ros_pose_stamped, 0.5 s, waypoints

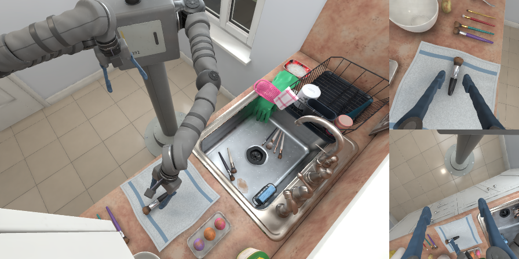R 327 -94 1183, 0 0 -100, -17 98 0, 124. L 739 -89 973, 25 -43 -87, -86 -51 0, 47. Camera 885 35 1745, -45 10 -89, 26 96 -2
right_pose: {position: {x: 0.3270, y: -0.0940, z: 1.1830}, orientation: {x: 0.088, y: -0.996, z: -0.001, w: 0.000}}
right_gripper: {position: 0.1240}
left_pose: {position: {x: 0.7387, y: -0.0890, z: 0.9732}, orientation: {x: 0.840, y: -0.477, z: 0.223, w: 0.129}}
left_gripper: {position: 0.0470}

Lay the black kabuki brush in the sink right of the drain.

right_pose: {position: {x: 0.3270, y: -0.0940, z: 1.1831}, orientation: {x: 0.088, y: -0.996, z: -0.001, w: 0.000}}
left_pose: {position: {x: 0.7388, y: -0.0892, z: 0.9386}, orientation: {x: 0.841, y: -0.476, z: 0.224, w: 0.128}}
